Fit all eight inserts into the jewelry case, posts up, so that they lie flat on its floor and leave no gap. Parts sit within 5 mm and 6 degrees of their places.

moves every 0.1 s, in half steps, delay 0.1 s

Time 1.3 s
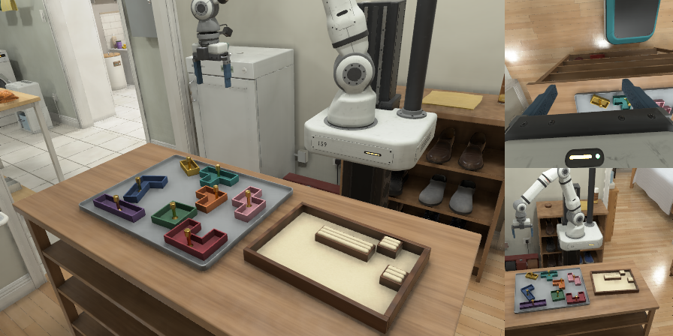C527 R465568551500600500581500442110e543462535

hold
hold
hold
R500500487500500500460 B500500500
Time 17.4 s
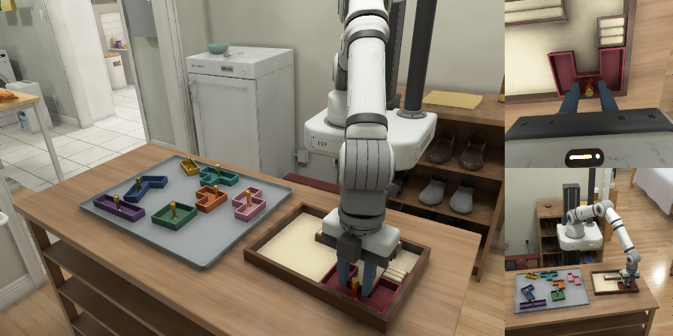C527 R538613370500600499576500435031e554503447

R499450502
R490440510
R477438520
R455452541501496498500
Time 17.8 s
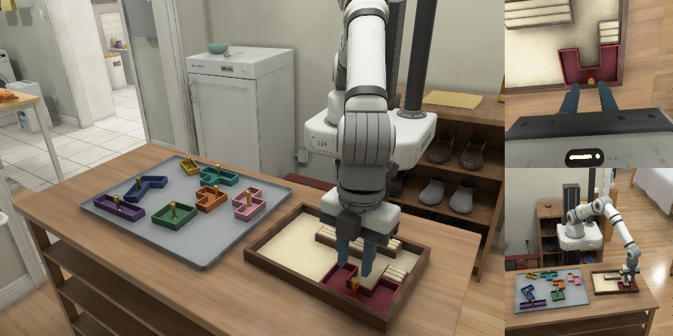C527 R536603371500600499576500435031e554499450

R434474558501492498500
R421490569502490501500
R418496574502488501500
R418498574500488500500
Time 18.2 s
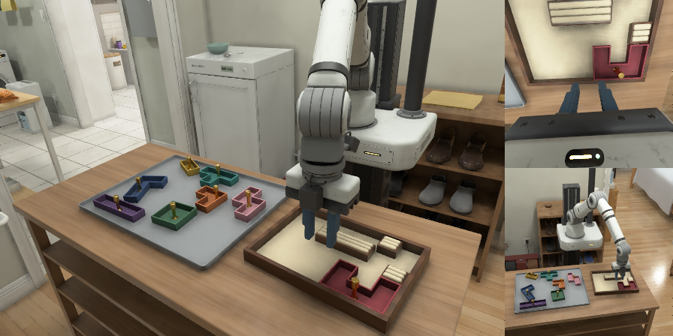C527 R520597385500600500581500441031e547490460

R416500572500488500500
R416498572502490501500
R418498574502490501500
R418498574500488500500
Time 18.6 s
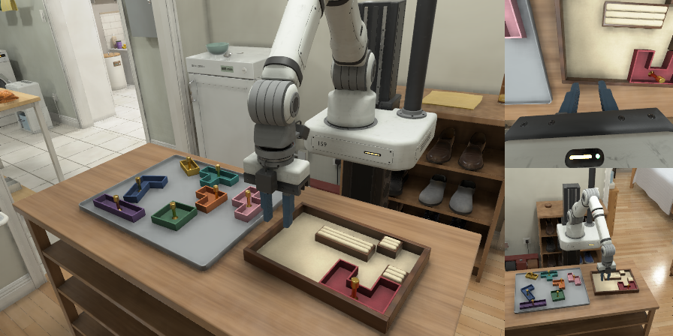C527 R502597401500600500585500448031e539485468

R415500574500488500500
R415500574502488501500
R418498574502490501500
R418496574500490500500
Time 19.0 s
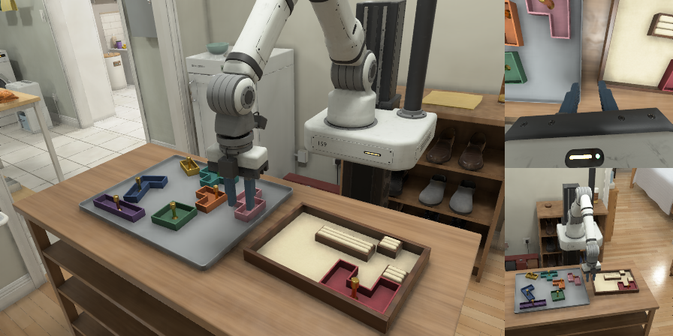C527 R485597416500600500589500455031e530484475

R418498574500488500500
R418500574502488501500
R418502574502488501500
R416500572500490500500
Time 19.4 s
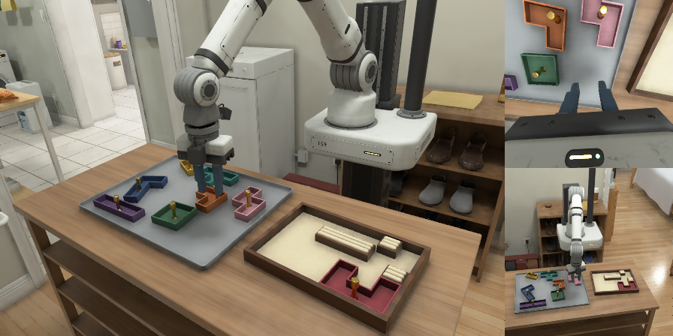C527 R467597431501600500593500463031e522484483

R416500572500490500500
R418498574502488501500
R418498574502488501500
R417500575500488500500
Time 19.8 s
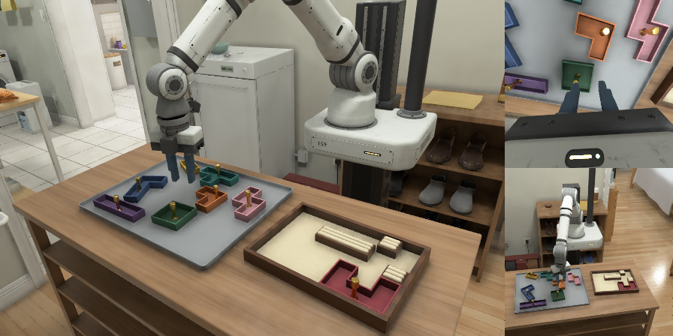C527 R452597445501600500595499470031e516485488

R415502574500490500500
R418502574502490501500
R419500572502488501500
R419500572499488502500
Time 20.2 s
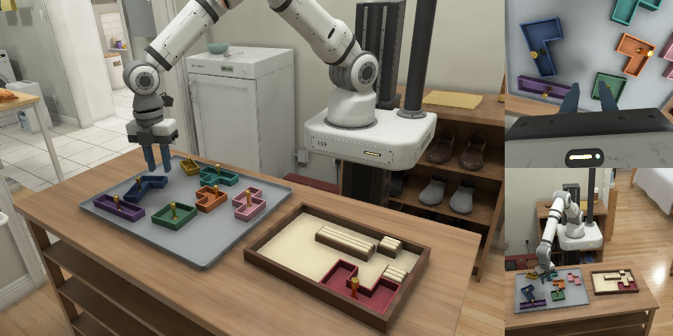C527 R432597462501600500598499479031e504491497

R420500570499492502500
R429506562502496501500
R442514551502498501500
R460528537
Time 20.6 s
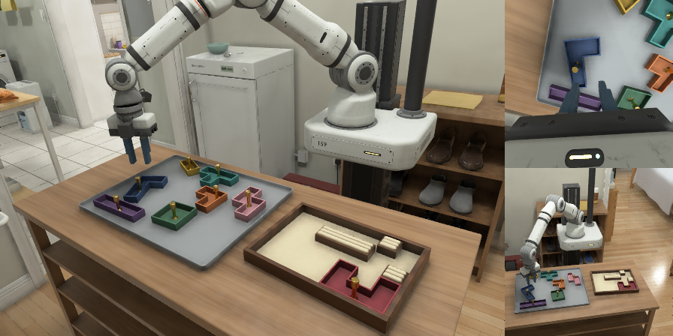C527 R417599475501600500599499483031e495498502

R475538524
R490536510
R498528503
R502514501
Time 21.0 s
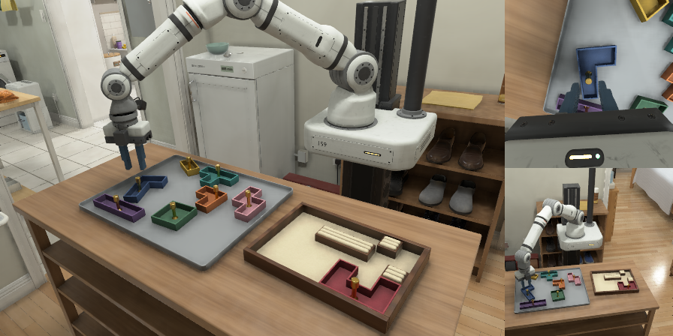C527 R413605478501600500599499483031e492503503

hold
hold
R500500500
hold
R500506500
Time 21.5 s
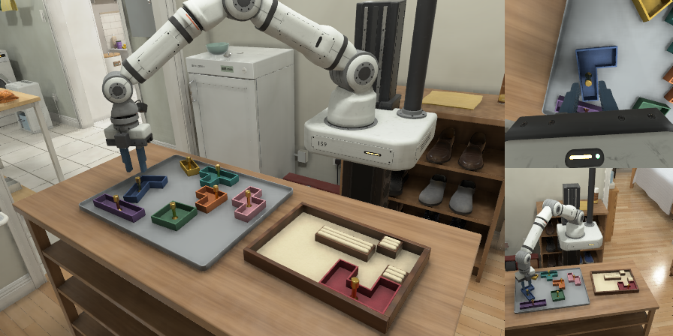C527 R414606479500600500599500483031e492503503

R498516499
R500526497
R500532497
R498532499498500499500
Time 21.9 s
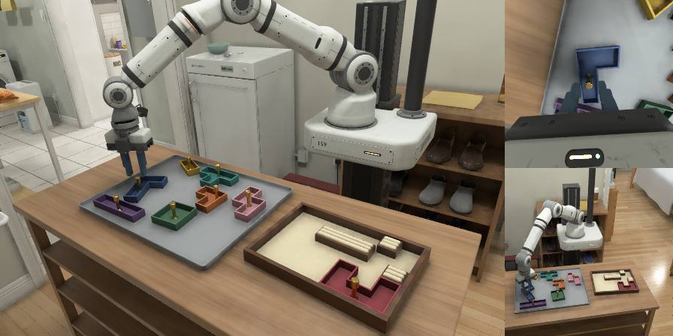C527 R413611478500600500599500483031e490506503

R498530499
R500522500
hold
hold
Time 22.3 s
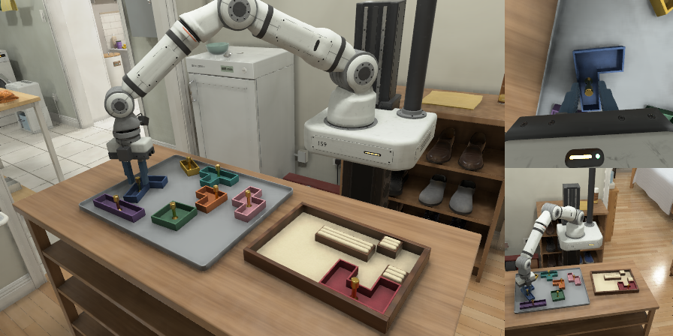C527 R413616478501600500599499483031e489509502

hold
R500500500
R500500500500500500475
hold
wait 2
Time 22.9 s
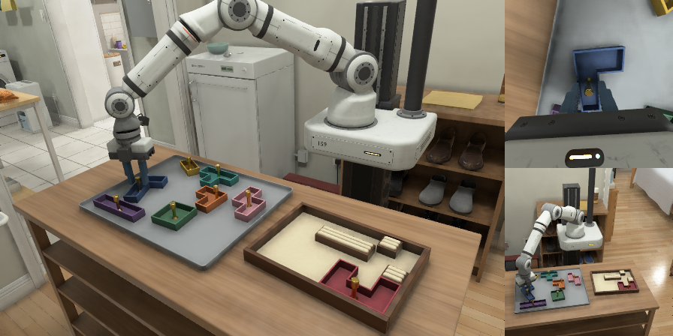C527 R413616478501600500599499483022e489509502

hold
hold
hold
hold
R500494500
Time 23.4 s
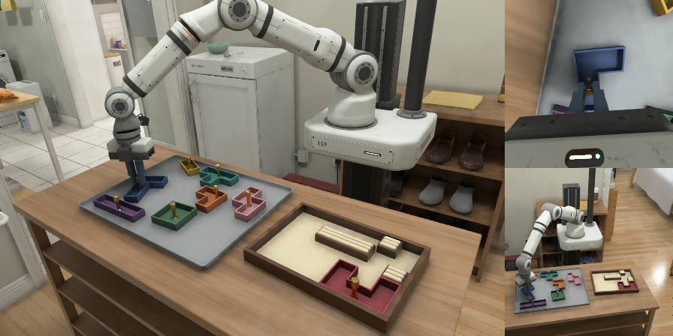C527 R413616478501600500599499483012e489509502

R500486500
R500476500
R500470500
R500464500
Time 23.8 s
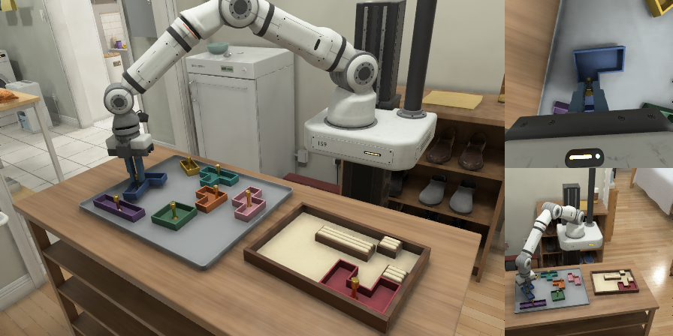C527 R413613478501600500599499483012e489507503

R500458500
R503450500
R510448497
R525454484
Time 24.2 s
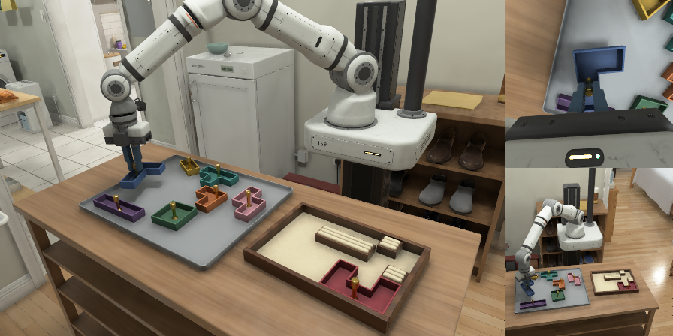C527 R414602478501600500599499483012e493501503

R543466472500502500500
R556480462500514500500
R563492459500528500500
R565498456501536498500
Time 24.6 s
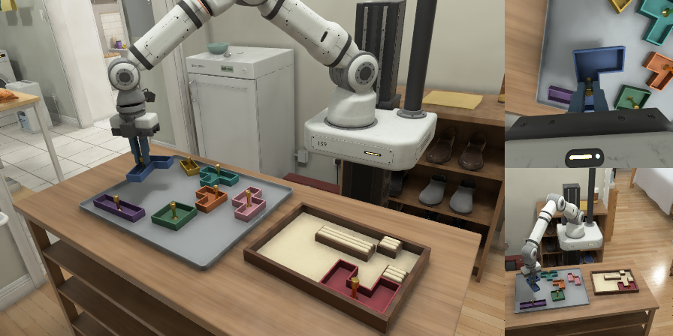C527 R425597470500600500596500473012e500493501

R565500456501538498500
R565500456500536500500
R565498456498536499500
R567498457498536499500
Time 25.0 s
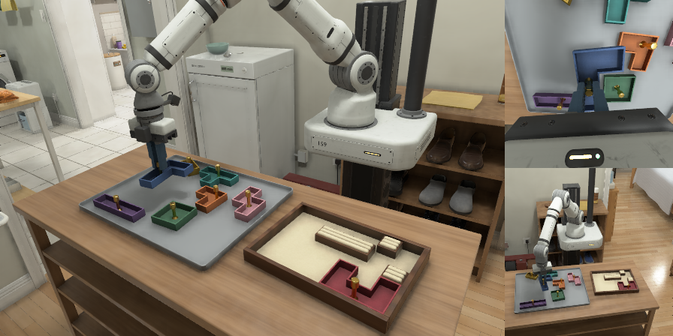C527 R438597461501600500586499448012e508488496

R567498457500536500500
R567498457500536500500
R566498455498538499500
R565500456498538499500
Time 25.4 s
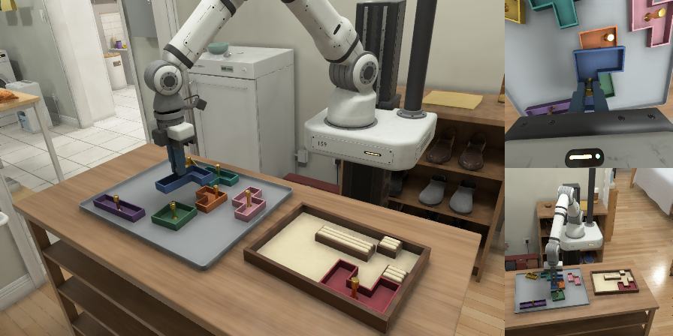C527 R451597453500600500571500430012e513484494

R565500456500536500500
R565498456501536498500
R565498456500536497500
R565500456498536499500
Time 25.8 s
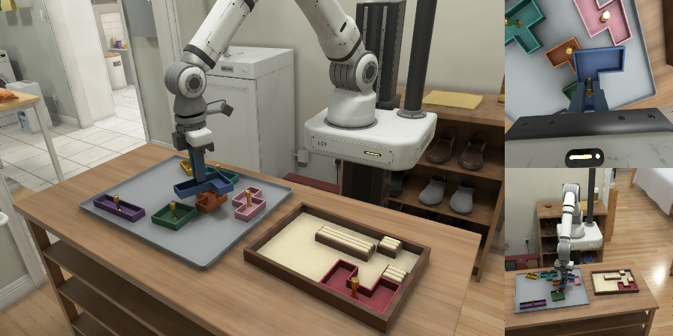C527 R465597444500600500550499413012e521481490

R565498456500536500500
R567496457500538500500
R565498456500538500500
R564500458498536499500
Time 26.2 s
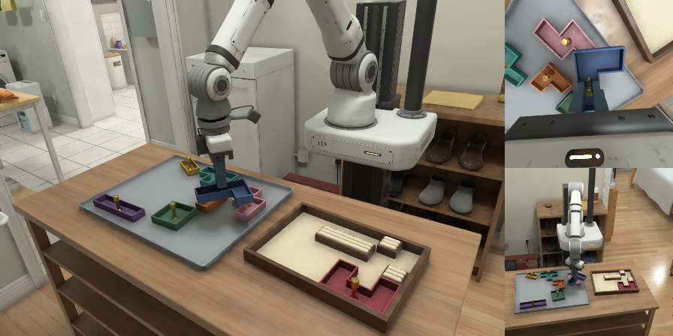C527 R478597435500600499524499403012e528479486

R564498458498536499500
R565498456500536500500
R566498455500536500500
R566500455498536499500
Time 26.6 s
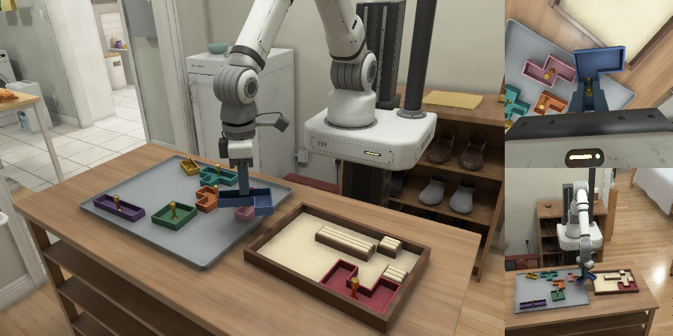C527 R492597425500600499498499400012e534477482

R567500457498538499500
R567498457500538500500
R565498456500536500500
R565500456498536499500
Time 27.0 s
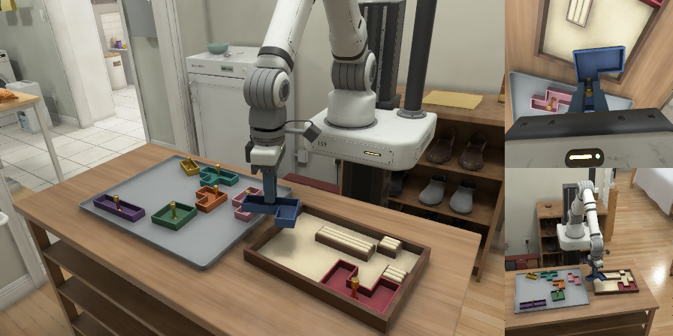C527 R506597416499600499471499404012e541477478

R567500457498536499500
R567500457500536500500
R568500456501536498500
R566498455498530499500
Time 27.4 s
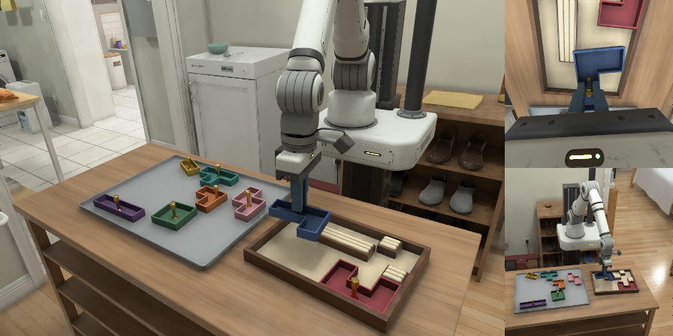C527 R520597407499600500447499415012e547478473

R563498455498522499500
R561498458500512500500
R560498460
R553506465
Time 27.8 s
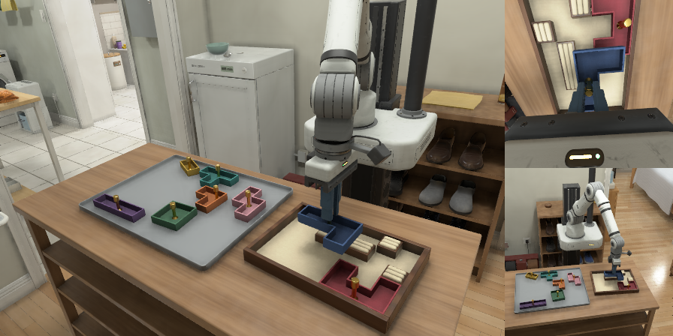C527 R533597398499600500436499423012e553480468

R544516471
R530528480
R517532488
R508522496
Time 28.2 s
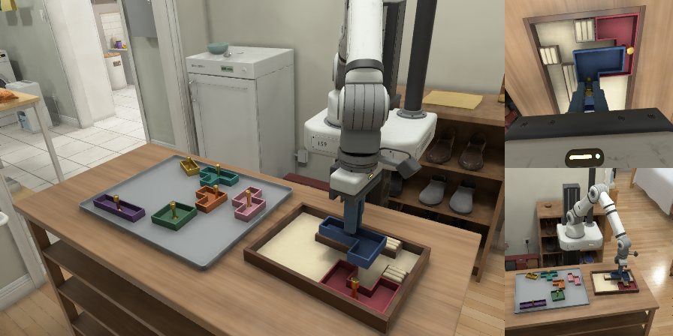C527 R542602392499600500436499423012e557484462

hold
hold
hold
R500512500
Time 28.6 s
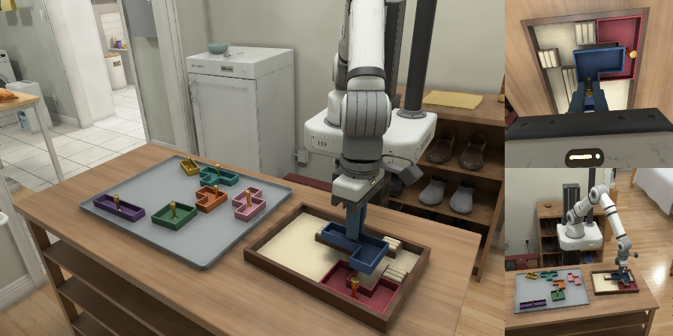C527 R542603392499600499436499423012e558485462

R500524500
R500524500
R500516500
R500508500
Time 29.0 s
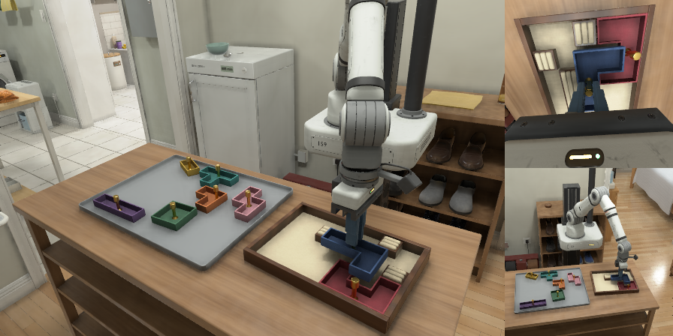C527 R542607392499600500436499423012e557487460

hold
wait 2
R502500501
R502504501500502500500
hold
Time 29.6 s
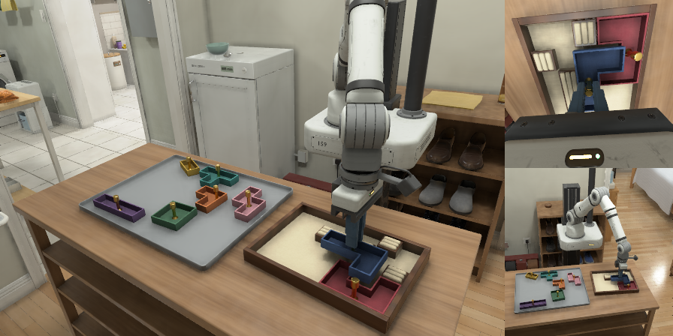C527 R542608392499600499436499423012e557487459

R501504498
hold
hold
hold
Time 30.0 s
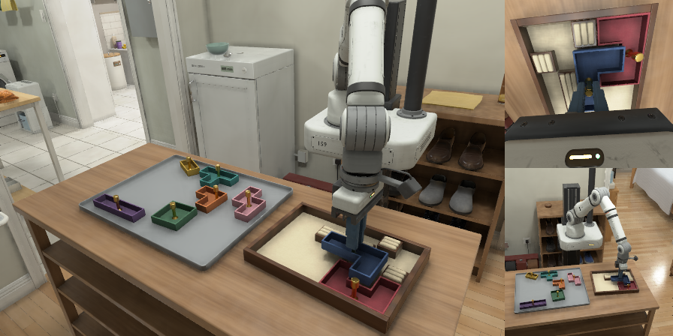C527 R543609392499600499435499424012e557487459

R502500501
hold
hold
R500500500
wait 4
R503500500
hold
hold
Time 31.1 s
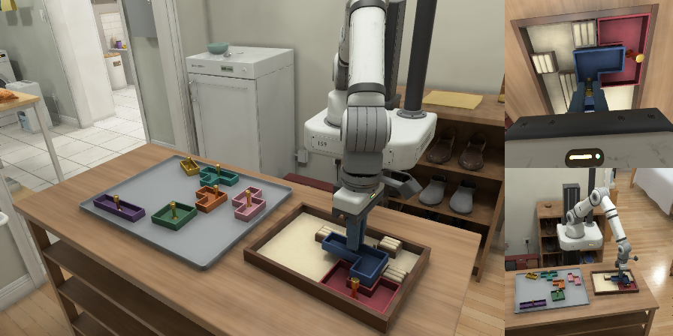C527 R543609391499600499435499424012e557488459

R500500500
R500502500
hold
R500502500
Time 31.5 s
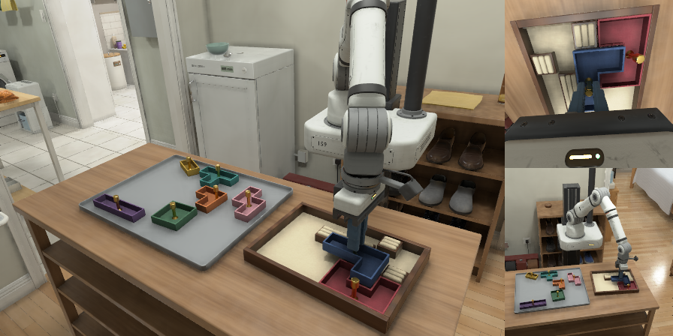C527 R543610391499600499435499424012e557488459

R500504500
R500504500
R500504500
R500506500
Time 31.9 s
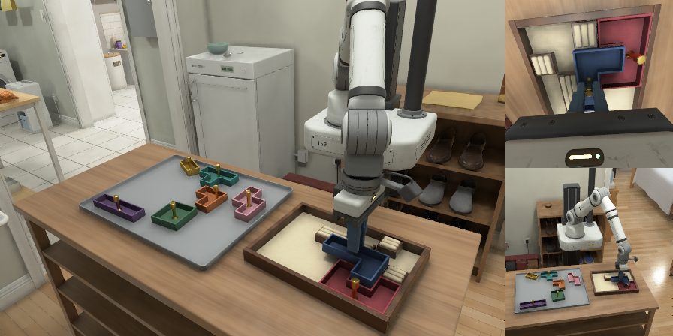C527 R543610391499600500435499424012e557488458

R500508500
R500496500
hold
hold
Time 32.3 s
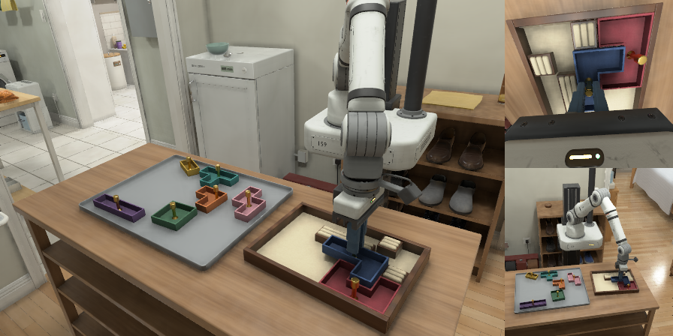C527 R543610391499600499435499424012e557488458

hold
hold
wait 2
R499500502
hold
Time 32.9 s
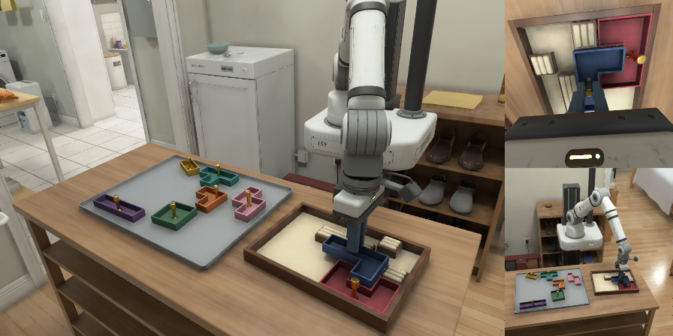C527 R543611391499600499435499424012e557488458

hold
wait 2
R499500502
R499502502
R500502500
